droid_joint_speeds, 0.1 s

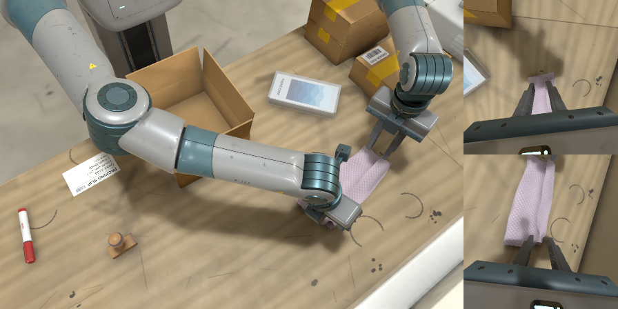R joints 88 2 -102 49 103 -60 -59, 797 77 33, 15 31 -94, 96 18 22, 39. L joints 79 35 -77 75 -102 93 142, 731 278 55, 4 0 -100, 97 23 4, 33. Torso joints 664. Camera 885 -258 809, -40 27 -88, 57 82 -1

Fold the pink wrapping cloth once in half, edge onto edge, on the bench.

[0.08, 0.04, 0.04, 0.09, 0.00, -0.07, 0.06, 0.70, 0.00, 0.00, 0.00, 0.00, 0.00, 0.00, 0.00, 0.75, 0.000]
